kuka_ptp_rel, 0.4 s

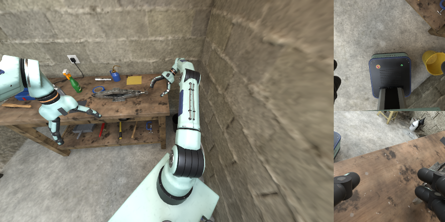R joints 50 50 3 44 -15 127 -108, 570 -575 133, 21 79 -58, 91 6 40, 87, tips 0 -57 177, 15 52 178, -15 52 178. L joints -39 31 -7 85 -40 89 102, 532 -16 270, 0 0 -100, 0 -100 0, 152, tips 0 92 177, 15 -91 178, -15 -91 178. Torso joints 522. Camera 21 -60 725, 43 -50 -75, -76 -65 0

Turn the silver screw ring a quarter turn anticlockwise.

R: PTP_REL {A1 2.53, A2 2.59, A3 -0.58, A4 0.60, A5 10.04, A6 -3.09, A7 9.30}
R: GRIP(73.9)
R: SET_thumb({thumb_x 0.0, thumb_y 7.3, thumb_z 0.0})
R: SET_index({index_x 0.0, index_y -5.1, index_z 0.0})
R: SET_middle({middle_x 0.0, middle_y -5.1, middle_z 0.0})
